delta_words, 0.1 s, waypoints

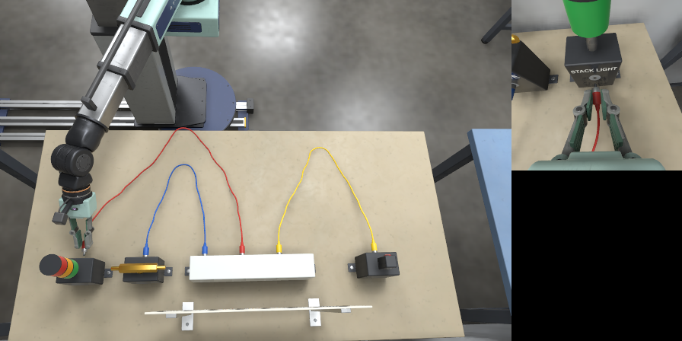R -388 1011 160, -2 67 -74, -100 0 2, 14. Camera 1073, 6 94 34, 100 -6 0

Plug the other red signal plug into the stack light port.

R right 2 up 3 near 15 cw 1 close 14
